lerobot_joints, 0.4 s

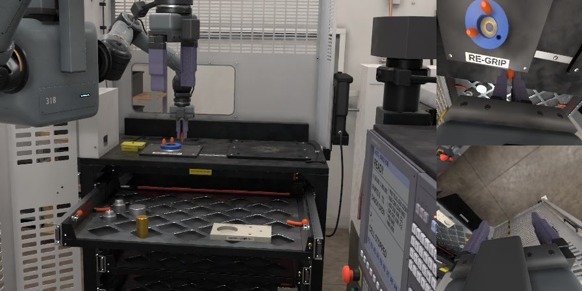R joints 139 13 -147 62 -84 60 117, 579 -276 1628, 0 0 -100, 0 -100 0, 94. L joints 57 127 -101 81 -54 25 -19, -17 782 1300, 1 0 -100, 94 35 0, 15. Torso joints 784. Base. Camera 1120 -1177 1726, -44 88 -20, 89 45 2
{"right_j1.pos": 139.4, "right_j2.pos": 12.9, "right_j3.pos": -146.8, "right_j4.pos": 62.0, "right_j5.pos": -83.6, "right_j6.pos": 59.9, "right_j7.pos": 117.0, "right_grip.pos": 100, "left_j1.pos": 57.1, "left_j2.pos": 126.5, "left_j3.pos": -101.3, "left_j4.pos": 80.9, "left_j5.pos": -53.9, "left_j6.pos": 24.7, "left_j7.pos": -18.9, "left_grip.pos": 15, "t1.pos": 784.4, "forward.pos": 0.0, "left.pos": 0.0, "turn_left.pos": 0.0}

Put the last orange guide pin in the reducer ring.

{"right_j1.pos": 139.4, "right_j2.pos": 12.8, "right_j3.pos": -146.9, "right_j4.pos": 61.9, "right_j5.pos": -83.7, "right_j6.pos": 60.0, "right_j7.pos": 116.9, "right_grip.pos": 100, "left_j1.pos": 57.6, "left_j2.pos": 122.0, "left_j3.pos": -109.8, "left_j4.pos": 66.3, "left_j5.pos": -49.6, "left_j6.pos": 33.3, "left_j7.pos": -25.6, "left_grip.pos": 1, "t1.pos": 784.4, "forward.pos": 0.1, "left.pos": -0.2, "turn_left.pos": 0.0}
